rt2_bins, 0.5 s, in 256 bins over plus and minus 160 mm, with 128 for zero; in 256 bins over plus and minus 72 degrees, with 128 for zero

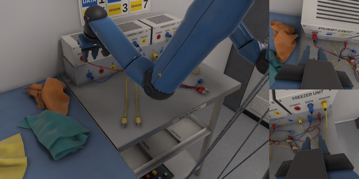R 543 -223 185, 53 0 -85, -1 -100 -1, 29. L 630 272 181, 47 -3 -88, -8 -100 0, 29. Base. Camera -162 613 629, 65 -48 -59, -58 -82 2

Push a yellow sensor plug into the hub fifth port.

0 128 128 128 128 128 128 177 82 92 126 129 132 85 184 128 128 128
